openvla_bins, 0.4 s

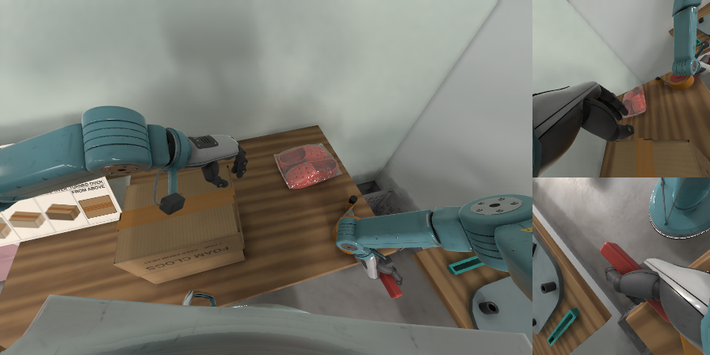R 387 260 644, 97 9 23, -19 86 48, 0, tips 59 71 93, 21 36 77, 5 38 66. L -74 -1 458, 10 50 86, -72 63 -29, 21, tips 15 -29 125, 21 -65 126, 4 -65 125. Base. Head 4 54. Camera 1497, 0 -59 -81

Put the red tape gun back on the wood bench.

128 131 132 128 128 128 1 128 128 128 128 128 128 128 128 128 128 128 128 128 128 128 54 128 128 128 128 128 128 128 128 128 128 128 128 128 128
